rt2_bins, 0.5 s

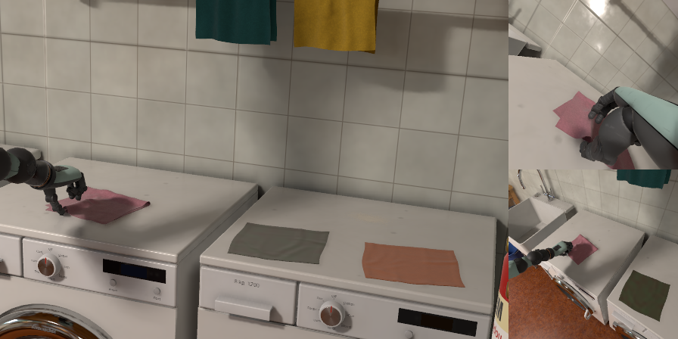R 325 -12 26, 42 -3 -91, 90 -8 42, 41, tips 15 19 124, 23 75 125, 5 75 125, -11 40 67, -27 37 60. Base. Camera -1183 -929 621, 92 28 -28, 30 -95 5

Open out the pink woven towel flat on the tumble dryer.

0 130 128 128 128 128 128 154 128 130 128 128 126 128 128 125 128 128 128 128 128 128 128 128 128 128
